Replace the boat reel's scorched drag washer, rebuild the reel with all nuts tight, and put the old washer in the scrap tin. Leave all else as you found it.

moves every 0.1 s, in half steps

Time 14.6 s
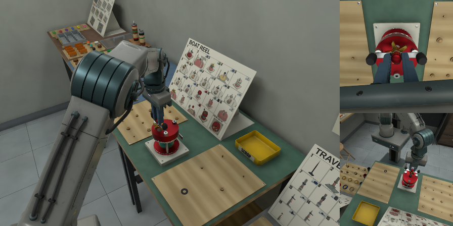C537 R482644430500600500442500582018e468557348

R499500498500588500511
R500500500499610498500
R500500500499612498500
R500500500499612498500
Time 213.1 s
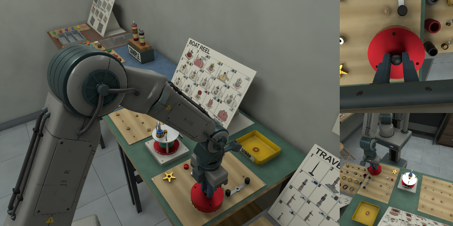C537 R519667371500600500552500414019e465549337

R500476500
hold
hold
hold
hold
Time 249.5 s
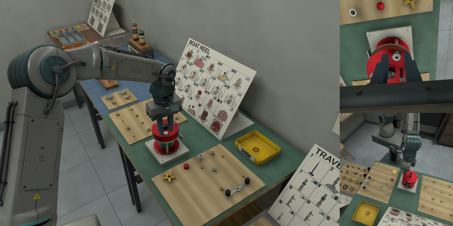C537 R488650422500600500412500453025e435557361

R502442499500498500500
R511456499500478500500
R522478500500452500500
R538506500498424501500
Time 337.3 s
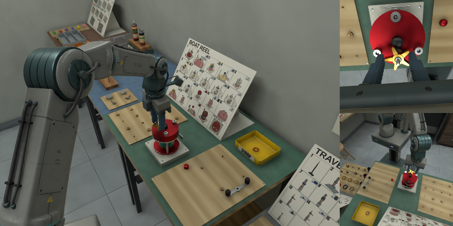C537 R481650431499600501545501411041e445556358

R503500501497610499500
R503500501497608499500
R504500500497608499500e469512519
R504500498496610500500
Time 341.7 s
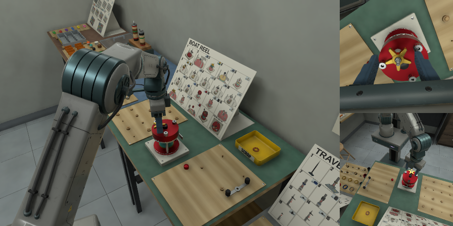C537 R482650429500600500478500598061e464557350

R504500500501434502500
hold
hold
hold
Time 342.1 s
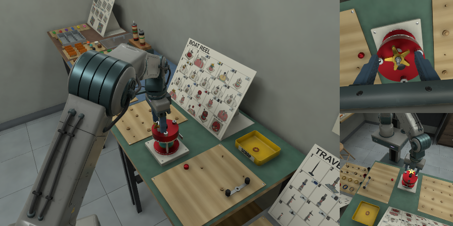C537 R482650429500600500459500591061e466558350

R500500500500500500460
R500500500500500500460
R500500500500500500460
R499500498500502500490
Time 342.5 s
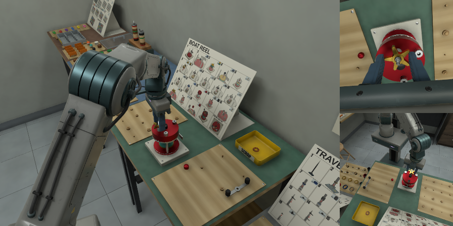C537 R482650429500600500459500591041e466558350

R499500498500508500490
R499500498500542500490
R497500499499582498500
R497500499499604498500
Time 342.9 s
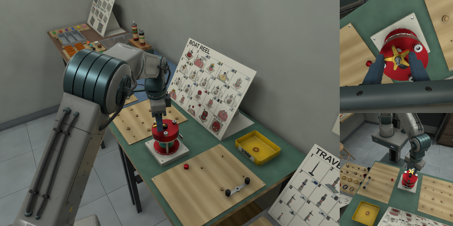C537 R482650429500600500497500600041e464557350

R497500499499608498500
R497500499499610498500
R498500501499610498500
R498500501497610499500
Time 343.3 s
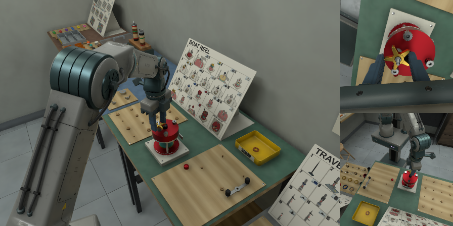C537 R481650429500600501567500574041e459556352

R498500501497608499500e466500516
R499500503497608499500
R499500503497608499500
R499500503499610498500
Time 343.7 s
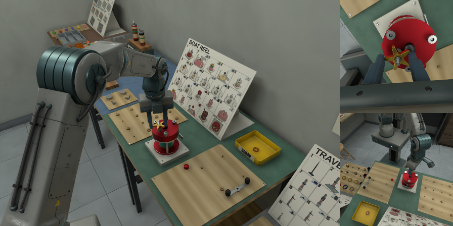C537 R481650430500600500600500506041e452555354

R499500503499610498500
R500500504499610498500
R502500504497608499500
R502500504497608499500
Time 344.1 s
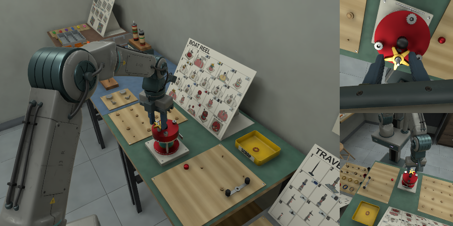C537 R481650430499600500575501434041e447556357

R502500504497608499500
R504500503499610498500
R504500503497610499500e467510518
R503500501497608499500
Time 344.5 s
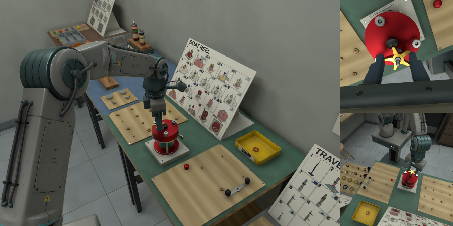C537 R481650431499600501508501400041e442557359

R503500501496608497500
R504500500496610497500
R504500500497610499500
R504500498497608499500
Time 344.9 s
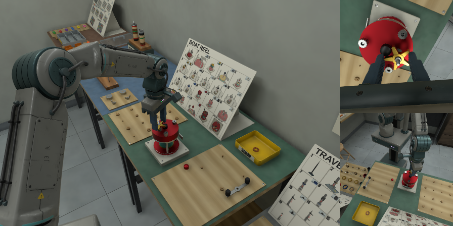C537 R482650431500600501436501423041e436559362

R504500498497608499500
R502500499498610501500
R501500497498602501500
R502500499498566501500
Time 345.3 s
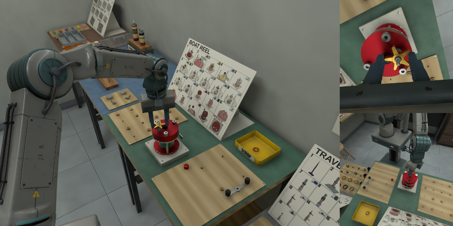C537 R482650430500600501401501485041e431561364

hold
R500500500498504501500
hold
R500500500498500501521
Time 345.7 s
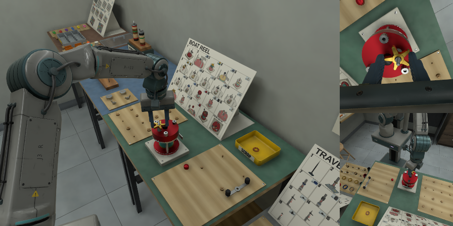C537 R482650430500600501400500490046e431561365

hold
hold
hold
R501500497500492500500
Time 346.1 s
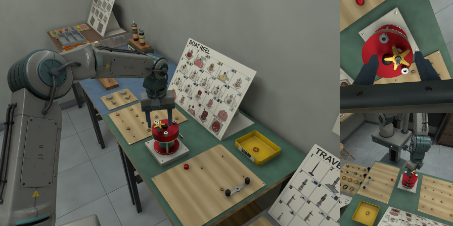C537 R482650430500600500401500490062e431562365

R500500500500456500500
R500500500501418502500
R500500500501396502500e522490490
R500500500500392500500
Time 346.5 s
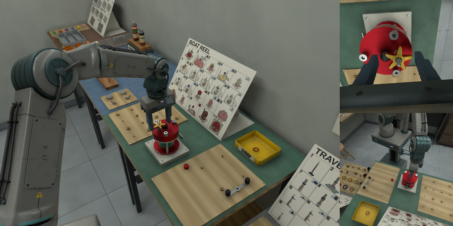C537 R482650430500600500422500438062e434560364

R496500502500390500500
R498498501501390502500
R498498501501390502500
R498500501501392502500
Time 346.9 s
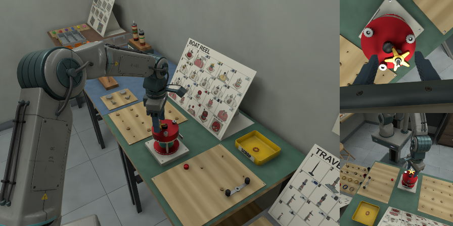C537 R482650431500600500488500401062e439558361

R496500500500392500500
R497500499500392500500
R496498497501390502500
R499500498501390502500
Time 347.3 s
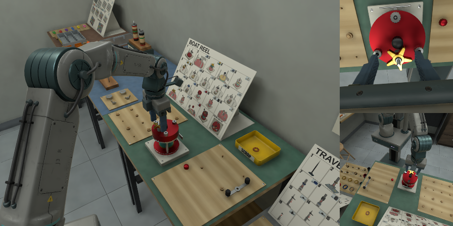C537 R481650431500600500561500421062e445557358

R499500498500392500500
R498500496500392500500e518498491
R498500496501390502500
R500500496501390502500
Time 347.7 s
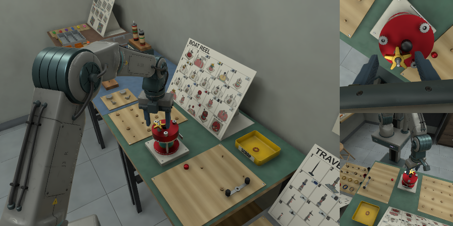C537 R481650430500600500599500486062e450556356

R501500497500392500500
R501498497500392500500
R501500497501392502500
R503500496501390502500
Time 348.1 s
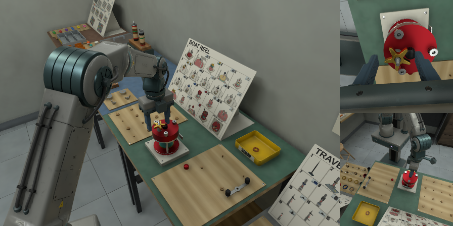C537 R481650429500600500581500559062e455556353

R501500497500390500500
R502500499500392500500
R502500499501392502500
R504500498501390502500e523504492
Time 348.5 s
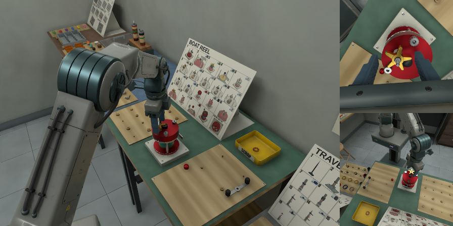C537 R482650429500600500517500599062e462557351

R502498499501390502500
R500498500500398500500
R504500500500434500500
hold
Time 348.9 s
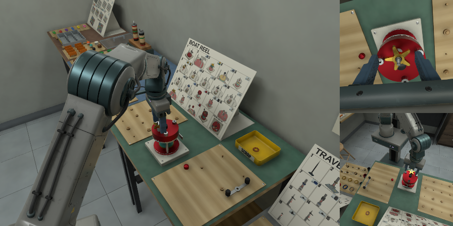C537 R482650429500600500460500591062e466558350

hold
hold
R500500500500500500460
R500500500500500500460
R500500500500500500460
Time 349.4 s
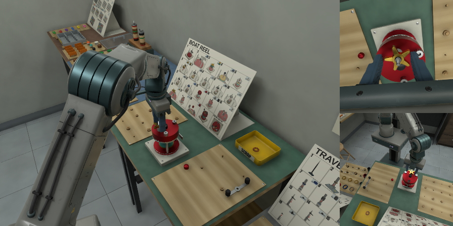C537 R482650429500600500459500591042e466558350

R500498500500500500490
R500498500500508500490
R499500498500546500490
R497500499500586500500
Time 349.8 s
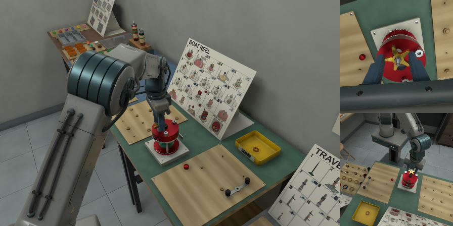C537 R482650429500600500471500596041e465557350

R497500499499608498500
R497500499499612498500
R498500501499612498500
R498500501499612498500
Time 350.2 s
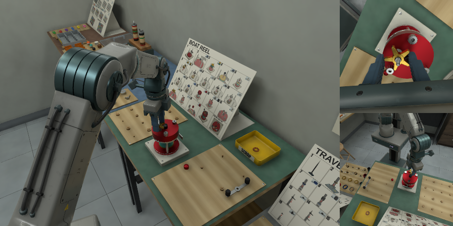C537 R482650429499600500546500589041e460556352

R498500501499614498500
R499500503499614498500
R499500503497612499500
R499500503497612499500e466502516
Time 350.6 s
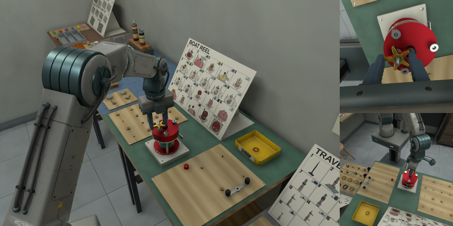C537 R481650430499600501596500529041e454556354

R499500503497612499500
R500500504497614499500
R502500504497614499500
R502500504499612498500
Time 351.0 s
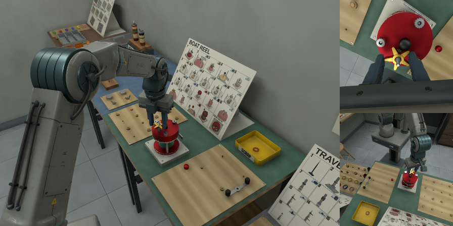C537 R481650430499600500587501451041e448556357

R502500504499612498500
R504500503499612498500
R504500503496614497500
R503500501496614497500
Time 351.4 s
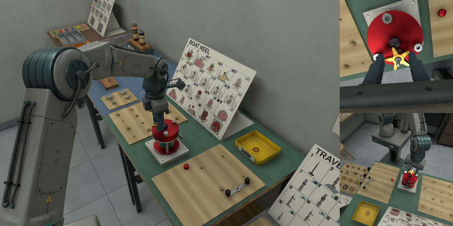C537 R481650431499600501526501403041e443557359

R503500501497612499500e467512518
R504500500497612499500
R504500500497614499500
R504500498497608499500
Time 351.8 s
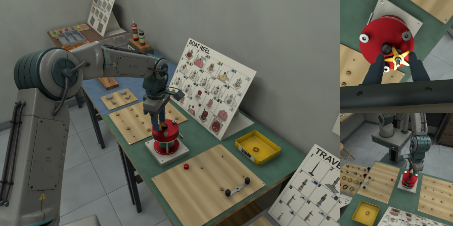C537 R482650431500600501450501414041e437559362

R502500499497570499500
R502500499498530501500
hold
R500500500498504501500
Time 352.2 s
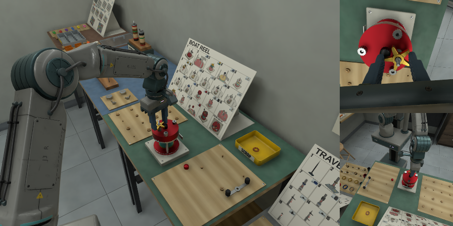C537 R482651431500600501427500432041e435560363

hold
R500500500498504501520
hold
hold
hold
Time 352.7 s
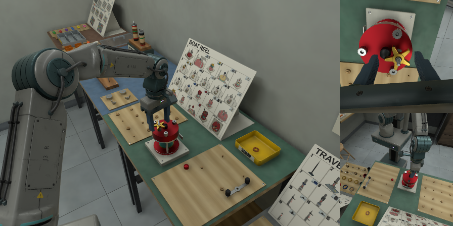C537 R482651431500600500425500433061e435560363

R500498500
hold
R500496500
R500488500
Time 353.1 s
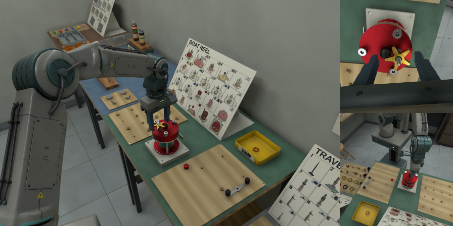C537 R482650431500600500425500434061e435560363

R500478500
R499468498
R503462496500498500500
R512462492500494500500
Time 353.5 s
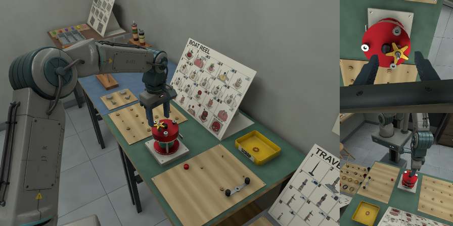C537 R482644431500600500426500433061e435558361

R523468483500486500500
R540484468500474500500
R559500452500462500500
R578518441500452500500
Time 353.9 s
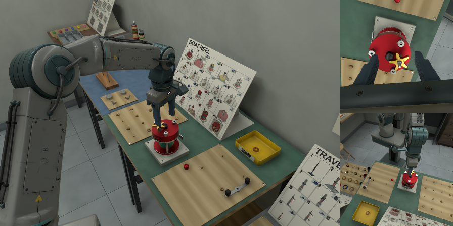C537 R490641425500600500438500421061e439555358

R585532436501448502500
R586544433501446502500
R586550433500446500500
R584552434500446500500
